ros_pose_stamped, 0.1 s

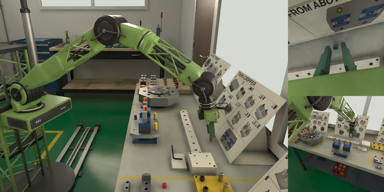R 1115 24 31, 20 7 -98, 35 -94 0, 28. Camera 1154 -875 535, -35 87 -35, 93 37 0
pose: {position: {x: 1.1150, y: 0.0239, z: 0.0310}, orientation: {x: -0.979, y: -0.176, z: -0.104, w: 0.018}}
gripper: {position: 0.0278}

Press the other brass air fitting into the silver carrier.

pose: {position: {x: 1.1150, y: 0.0239, z: 0.0200}, orientation: {x: -0.979, y: -0.176, z: -0.104, w: 0.018}}
